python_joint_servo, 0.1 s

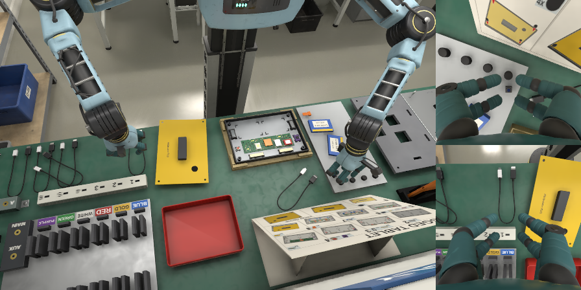R joints 73 80 -95 101 88 -83 -70, 362 -422 941, -25 -1 -97, -2 100 0, 31, tips 19 -24 131, 19 24 131, -19 24 131, -19 -24 131. L joints 67 43 -99 83 -121 59 -17, 538 245 849, 24 8 -97, 35 -94 0, 18, tips 19 17 109, 19 -17 109, -19 -17 109, -19 17 109. Torso joints 799. Base. Camera 797 -270 1631, -49 14 -86, 20 98 5
right.servo_j([1.277, 1.403, -1.652, 1.766, 1.533, -1.452, -1.221])
right.gripper.move(0.031)
right.move_thumb(0.019, -0.024, 0.131)
right.move_index(0.019, 0.024, 0.131)
right.move_middle(-0.019, 0.024, 0.131)
right.move_ring(-0.019, -0.024, 0.131)
left.servo_j([1.175, 0.746, -1.720, 1.456, -2.108, 1.034, -0.294])
left.gripper.move(0.018)
left.move_thumb(0.019, 0.017, 0.109)
left.move_index(0.019, -0.017, 0.109)
left.move_middle(-0.019, -0.017, 0.109)
left.move_ring(-0.019, 0.017, 0.109)
torso.move(0.799)
base.move(0.000, 0.000, 0.000)

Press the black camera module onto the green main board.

right.move_index(0.019, 0.023, 0.131)
right.move_ring(-0.019, -0.023, 0.131)
left.servo_j([1.163, 0.738, -1.725, 1.446, -2.125, 1.020, -0.286])
left.move_ring(-0.019, 0.017, 0.110)
